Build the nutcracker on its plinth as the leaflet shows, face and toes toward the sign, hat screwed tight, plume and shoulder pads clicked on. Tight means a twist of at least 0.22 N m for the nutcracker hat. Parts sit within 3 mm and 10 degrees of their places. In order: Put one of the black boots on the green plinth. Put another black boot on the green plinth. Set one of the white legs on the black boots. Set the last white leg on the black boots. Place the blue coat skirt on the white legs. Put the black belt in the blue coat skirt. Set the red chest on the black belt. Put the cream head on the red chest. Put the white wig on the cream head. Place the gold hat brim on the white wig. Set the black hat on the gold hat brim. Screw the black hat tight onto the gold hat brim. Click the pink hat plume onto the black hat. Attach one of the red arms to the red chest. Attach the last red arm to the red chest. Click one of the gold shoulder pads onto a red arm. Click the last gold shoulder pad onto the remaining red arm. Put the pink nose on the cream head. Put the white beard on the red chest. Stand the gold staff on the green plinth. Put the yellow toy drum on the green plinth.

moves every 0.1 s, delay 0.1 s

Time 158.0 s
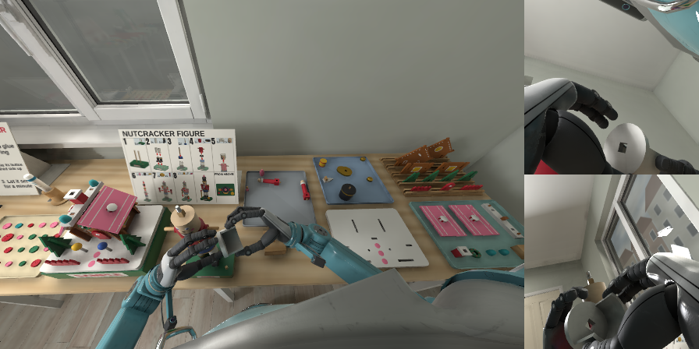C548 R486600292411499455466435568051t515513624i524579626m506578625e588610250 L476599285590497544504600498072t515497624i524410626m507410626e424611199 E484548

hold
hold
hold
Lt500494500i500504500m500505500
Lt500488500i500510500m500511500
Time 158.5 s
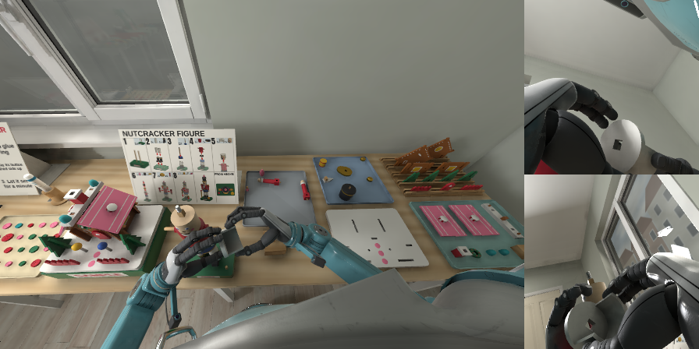C548 R486600292411499455466435568051t515513624i524579626m506578625e588610250 L478598287590497543504600498072t515497624i524410626m507410626e426612200 E484548

Lt500488500i500511500m500512500
Lt500496500i500510500m500505500
Lt500502500i500501500
Lt500495500i499501500m500503499
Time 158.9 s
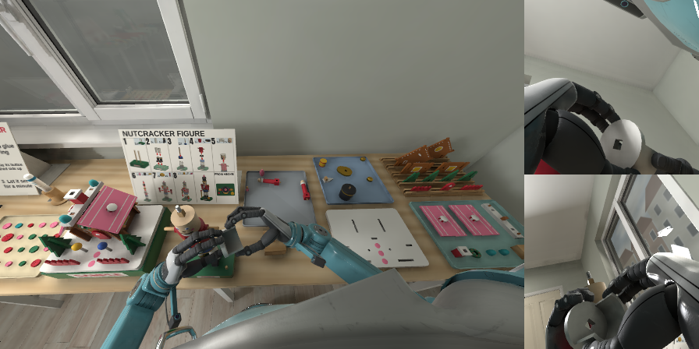C548 R486600292411499455466435568051t515513624i524579626m506577625e588610250 L478598286590497544504600498054t515489624i524420626m507419626e426612200 E484548

Lt501487499i499504499m500506498
Lt501482498i499507499m499508498
Lt501484498
Lt501483498i500508499m500509498
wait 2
Rt500509499i500495499m500497499
Rt501500500i499500500m500499500
Rt500499500i500501500m500501500
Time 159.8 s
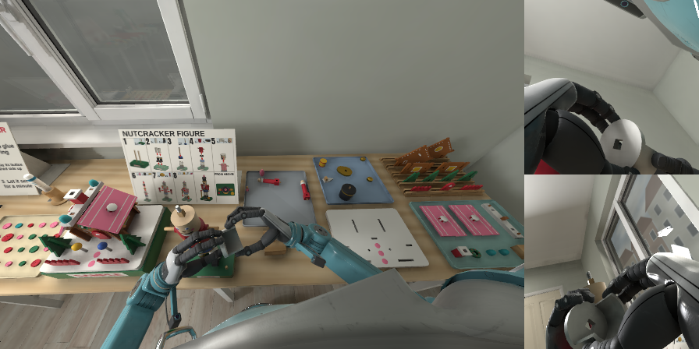C548 R486600292411499455466435568053t515511624i524580626m506578625e588610250 L478599287590497544504600498052t515487624i524420625m507421625e426612200 E484548

Rt500499500i500502500m500502500
Rt500499500i500502500m500503500
Rt500498500i500503500m500503500
Rt500492500i500508500m500509500
Rm500509500
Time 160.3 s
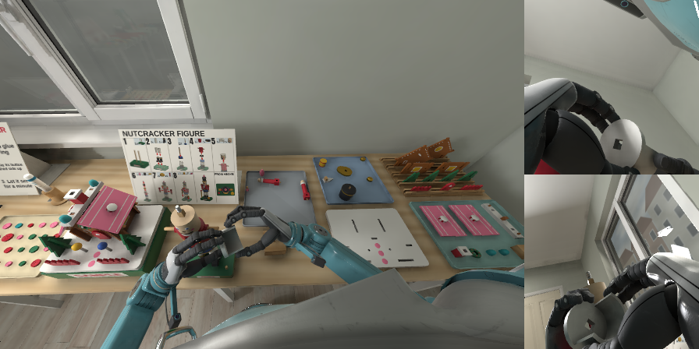C548 R486600292411499455466435568058t515509624i524583626m507581625e588610250 L478598286590497544504600498052t515487624i524420625m507421625e426612200 E484548

Rt500496500
hold
R503500501
R508500503
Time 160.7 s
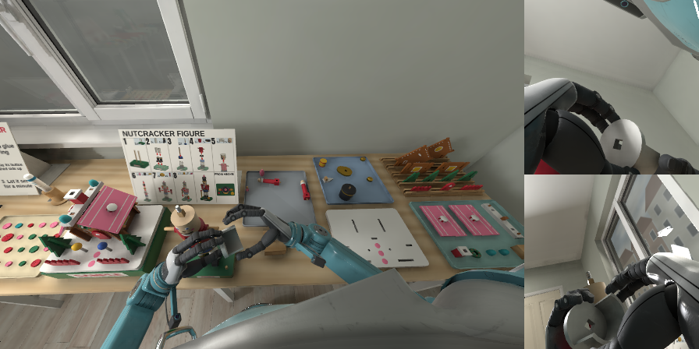C548 R486600292411499455466435568071t515504624i524589626m507589625e588610250 L478599286590497544504600498052t515487624i524420625m507421625e426612200 E484548

R514500507
R519500510
R517500508e505497499
R509500504
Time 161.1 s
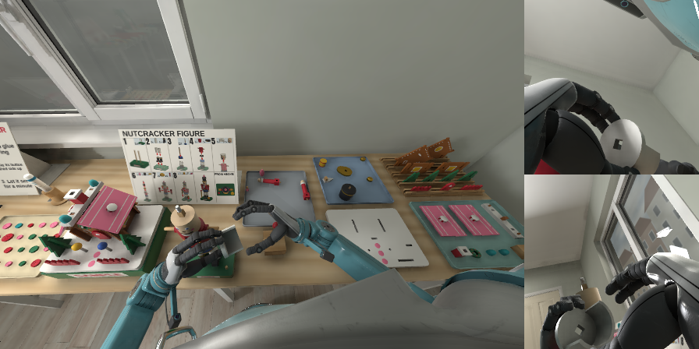C548 R493600295411499455466435568071t515504624i524589626m507589625e591609250 L478599286590497544504600498052t515487624i524420625m507421625e426612200 E484548

hold
hold
hold
R502499502508498496500 L497488496502505508500e490498500
R505498503515496490500t500503500i500498500m500497500 L494475492503510516500e473493503
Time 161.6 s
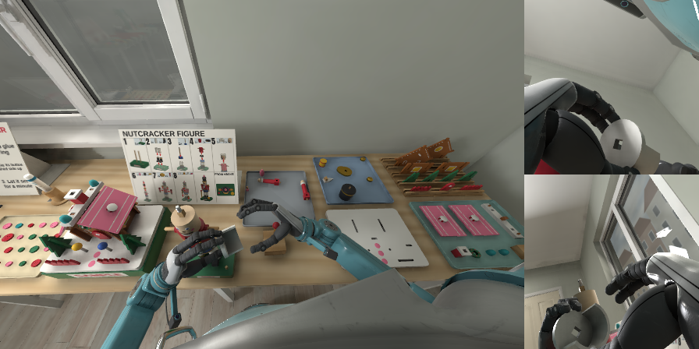C548 R494600296411499455466435568071t515504624i524589626m507589625e591609250 L478599287590497544504600498052t515487624i524420625m507421625e426612200 E484548

R506498504517497484500t500506500i500492500m500492500 L492468490504512521500
R506499504517501480500i500490500m500495500 L492465488505514523500
R505500503514506477500t500505500i500495500m500495500 L492464487505515524500
R503501503510510478500t500504500i500497500m500496500 L493465488504514523500
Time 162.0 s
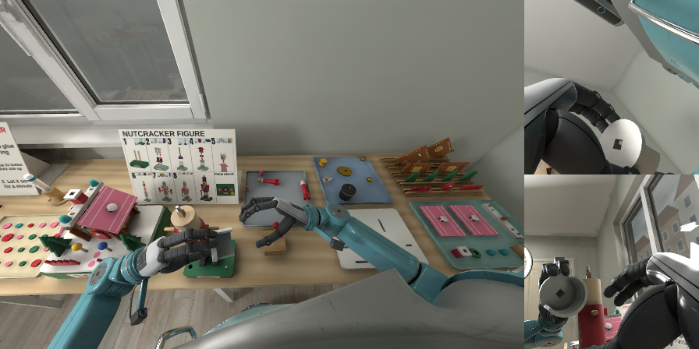C548 R496600297414524454452430553062t515507624i524585626m507585625e600603259 L476589282594518531480598504052t515487624i524420625m507421625e410607204 E484548

R502501503506509484500t500504500m500496500 L495473492503511518500
R501502502503507489500t500501500m500499500 L496481495503508512500
R500502501502507491500t500506500i499496500m500497500 L497484496502506509500e482485519
R500503501501507491500t500501500i499499500m500499500 L497484497502506509500e483484519
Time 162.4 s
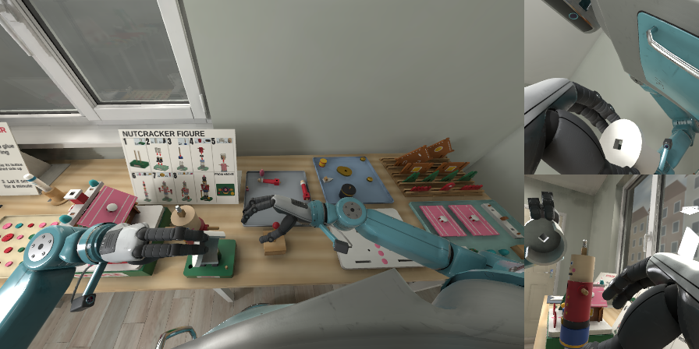C548 R497602299422554470439440551053t515512624i524580626m506580625e612591268 L473576277587546515452586516052t515487624i524420625m507421625e394597215 E484548

R501503502501506493500t500506500i499497500m500496500 L496482498502507510500t502483498i498508499m500508499
R503507507501505495500t500499500i500501500m500501500 L493475501503510515500
R504513510500505496500t500499500m500501500 L491468505504513521500
R503511508500503497500 L489468513505514524500
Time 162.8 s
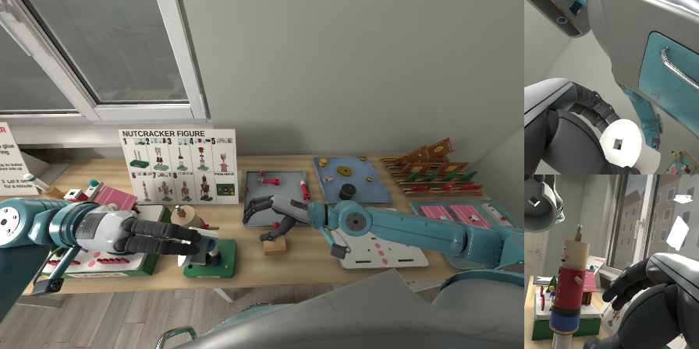C548 R498604300425563478438445555046t515516624i523577626m506578625e617581276 L471568276579561507440576525052t515487625i524420625m507421625e387589227 E484548

L489472522505514524500
L490478528505515524500
L491484531505515524500
L492493532505514524500
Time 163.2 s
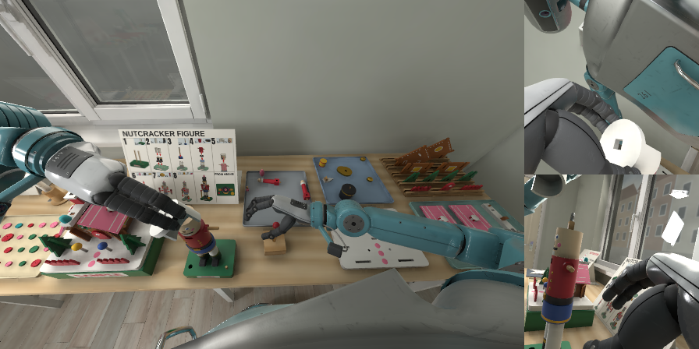C548 R499607303426565480438447557049t515514624i524579626m507579625e617582275 L465558284553585497425549544052t516487625i523420625m507421625e388571255 E484548

L494504528505514524500e522463538
L497518517506514524500e515468525
L500527507506513522500e509474515
L502527502504510517500e505481508
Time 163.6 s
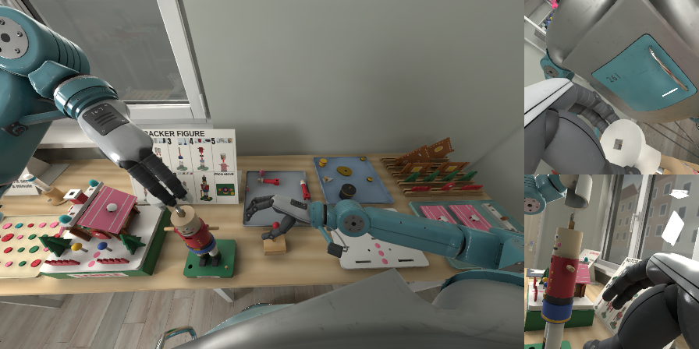C548 R499607302426565480438447557050t515514624i524579626m507579625e616583275 L461560295519598496425517563052t516487625i523420625m507421625e396555272 E484548

L502521501502507511500e503486505
L501512500502503506500
L500504500501501502500
hold
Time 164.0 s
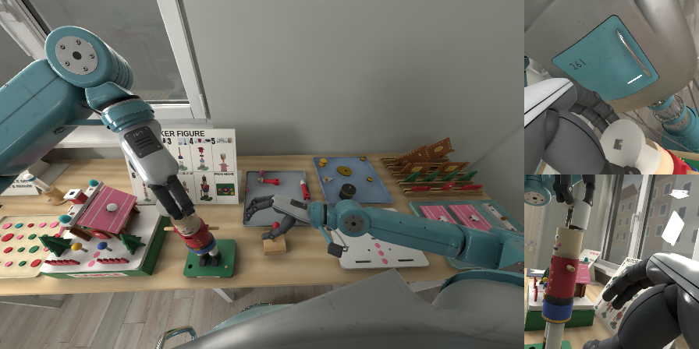C548 R499607302426565480438447557050t515514624i524579626m507579625e616582275 L461569295500600499430501572052t516487625i523420625m507421625e398549275 E484548

hold
Lt500483498
hold
hold
L501500500
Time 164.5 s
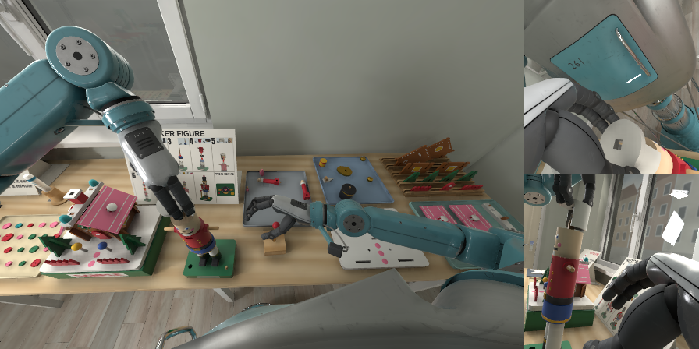C548 R499607302426565480438447557050t515514624i524579626m507579625e617582275 L461569295500600499431501572052t515487625i523420625m507421625e398549275 E484548

hold
hold
hold
L500502499501499498500
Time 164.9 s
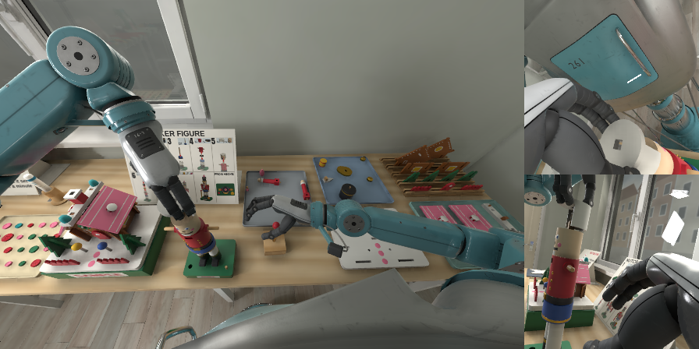C548 R499607302426565480438447557050t515514624i524579626m507579625e617582275 L461569295500600499430501572052t515487625i523420625m507421625e398549275 E484548

L500504498502498497500
L500504499502498498500
L500503500
L500503500
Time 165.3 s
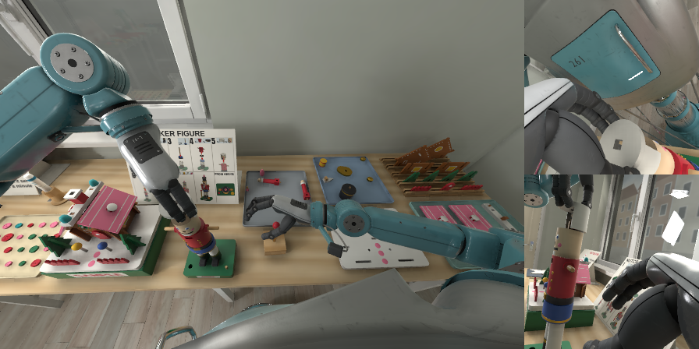C548 R499607302426565480438447557050t515514624i524579626m507579625e617582275 L462571295503600501429501570052t515487625i523420625m507421625e396551273 E484548

L500503500
L500503500
L500504500
L500504499
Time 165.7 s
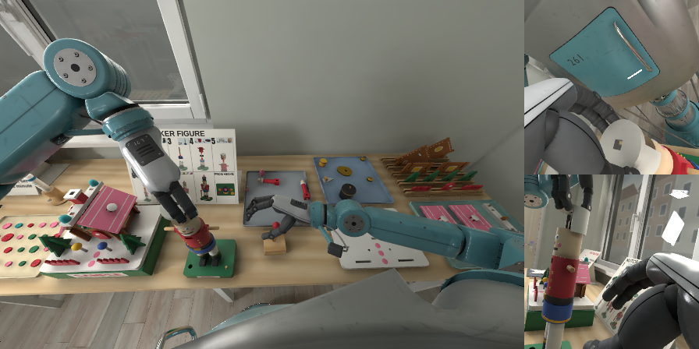C548 R499607302426565480438447557050t515514624i524579626m507579625e617582275 L462572295503600501429501570052t515487624i523420625m507421625e396552273 E484548

L500503499
L500502500
hold
hold
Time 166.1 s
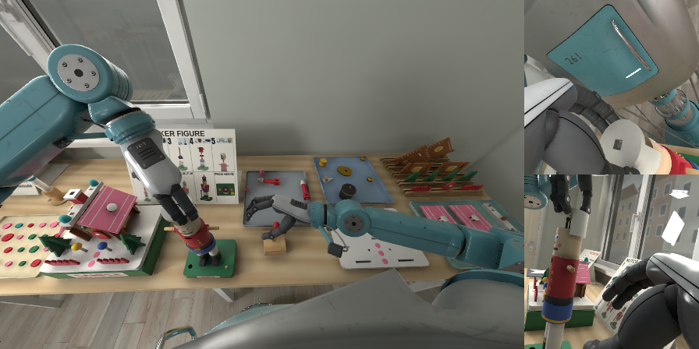C548 R499607302426565480438447557050t515514624i524579626m507579625e617582275 L462573295503600501429501570052t515487624i523420625m507421625e396552273 E484548

hold
L500503500499500499500
L499506500499499499500
L499506500
L500503500
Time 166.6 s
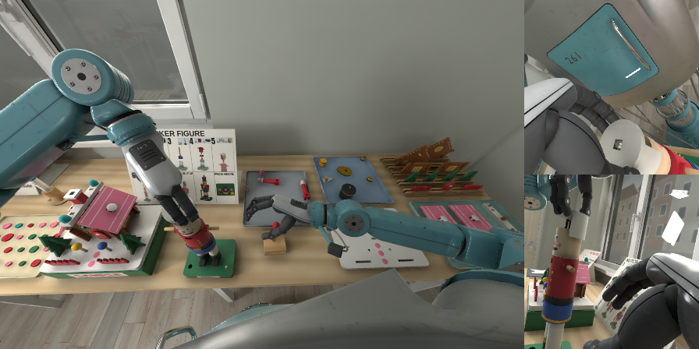C548 R499607302426565480438447557050t515514624i524579626m507579625e617582275 L462575295504600500428503570052t515487624i523420625m507421625e396554272 E484548

L501502500500498500500
L500502501500497500500
L500502500500497500500
L500501499500499500500
